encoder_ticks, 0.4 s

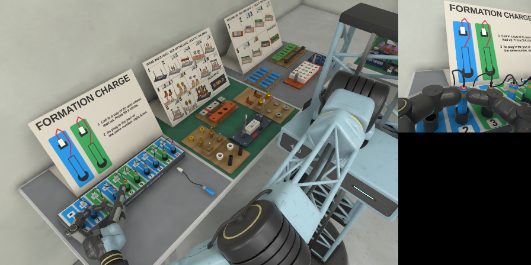R joints -14 84 -37 84 123 -63 61, 684 -409 84, -21 -98 0, -98 21 0, 5, tips 0 -16 158, 30 108 170, 0 12 160, -30 96 176. Torso joints 578. Base. Camera 779 184 915, -48 -52 -70, -74 67 1
1891,3004,1632,3003,3443,1329,2747,5,0,-16,158,30,108,170,0,12,160,-30,96,176,578,0,0,2048

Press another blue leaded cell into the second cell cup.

1895,3012,1634,2994,3444,1327,2747,0,0,-4,151,30,103,173,0,-9,147,-30,95,177,578,0,0,2048
